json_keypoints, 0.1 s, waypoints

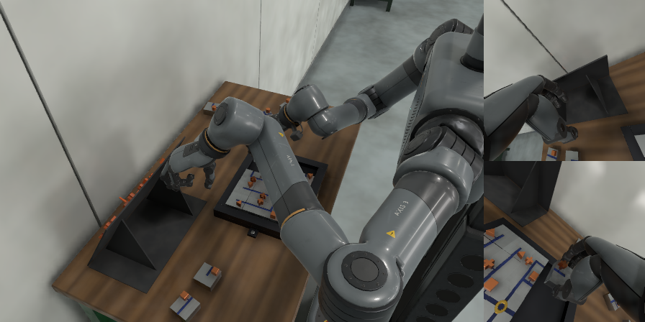R 468 29 92, 1 0 -100, 100 6 1, 41, tips 17 17 123, 26 75 125, 6 75 125, -13 42 57. L 533 303 212, 0 0 -100, -94 -34 0, 52, tips 17 -13 124, 27 -81 125, 6 -81 125, -13 -40 67. Base. Camera 195 770 836, 30 -65 -70, -91 -41 -1
{"right": {"points": [467.3, 29.8, 212.0, 437.6, 27.6, 91.8, 498.4, 31.2, 92.1], "thumb": [16.5, 17.1, 123.5], "index": [26.0, 74.5, 124.6], "middle": [5.6, 74.5, 124.5], "ring": [-13.5, 42.1, 56.9]}, "left": {"points": [533.8, 302.9, 331.6, 499.5, 290.2, 211.8, 567.2, 315.1, 211.5], "thumb": [16.8, -12.6, 123.7], "index": [26.7, -81.2, 124.9], "middle": [5.6, -81.3, 124.9], "ring": [-13.1, -40.3, 66.7]}, "base": [0.0, 0.0, 0.000]}

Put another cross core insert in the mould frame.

{"right": {"points": [467.0, 37.5, 205.1, 444.3, 36.8, 85.0, 491.0, 37.4, 85.2], "thumb": [21.8, 58.2, 109.4], "index": [24.1, 53.8, 119.5], "middle": [5.6, 53.8, 117.3], "ring": [-13.3, 41.4, 57.4]}, "left": {"points": [533.1, 300.9, 332.2, 499.2, 288.4, 212.3, 566.2, 312.9, 212.0], "thumb": [16.5, -13.0, 123.7], "index": [26.3, -81.6, 124.8], "middle": [5.6, -81.7, 124.9], "ring": [-13.3, -40.3, 66.3]}}
